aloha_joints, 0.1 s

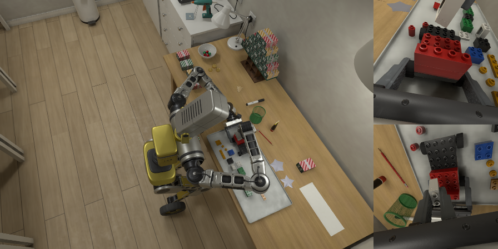R joints 104 28 -90 114 -90 80 -12, 405 -19 124, 25 18 -95, -95 -14 -28, 15. L joints 73 53 -95 115 116 -22 130, 399 19 22, 13 -88 -46, -99 -14 -1, 89. Torso joints 230. Base. Camera -115 -569 1454, 14 46 -88, 97 -24 2
[1.267, 0.924, -1.655, 2.015, 2.024, -0.380, 2.270, 0.81, 1.819, 0.482, -1.565, 1.984, -1.566, 1.394, -0.213, 0.13, 0.230, 0.000, 0.000, 0.000]

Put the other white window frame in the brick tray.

[1.269, 0.923, -1.656, 2.016, 2.022, -0.379, 2.273, 0.72, 1.826, 0.624, -1.535, 2.087, -1.483, 1.434, -0.252, 0.00, 0.230, 0.000, 0.000, 0.000]
